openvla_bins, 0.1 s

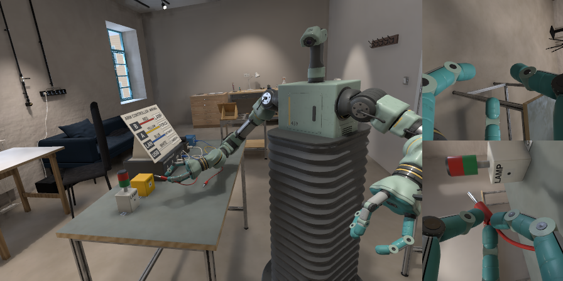R -186 171 1065, -89 35 -29, 42 88 -21, 8, tips 0 -20 146, 9 1 142, -8 1 142. L 327 203 503, -67 74 -12, -63 -64 -43, 46, tips 0 31 147, 26 -15 146, -27 -15 146. Base. Camera 546, -9 -96 -27

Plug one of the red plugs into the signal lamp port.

124 134 123 145 137 121 1 128 128 128 128 128 128 128 128 128 128 128 128 128 128 128 82 128 128 128 128 128 128 128 128 128 128 128 128
